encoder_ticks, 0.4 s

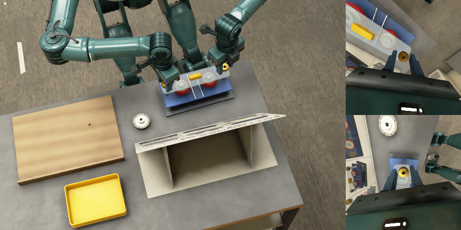R joints 93 30 -89 98 -87 92 -33, 457 -94 118, 0 0 -100, -98 -19 0, 34. L joints 97 30 -94 94 -84 89 79, 478 105 119, 0 0 -100, -26 96 0, 34. Torso joints 305. Base. Camera 1282 -344 1533, -44 14 -88, 38 92 -4
3102,2387,1041,3166,1053,3100,1678,34,3148,2387,978,3114,1089,3058,2947,34,305,0,0,2048

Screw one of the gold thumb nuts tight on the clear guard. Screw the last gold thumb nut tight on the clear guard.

3097,2388,1044,3167,1049,3100,1111,34,3169,2384,948,3111,1110,3039,3512,34,306,0,0,2048
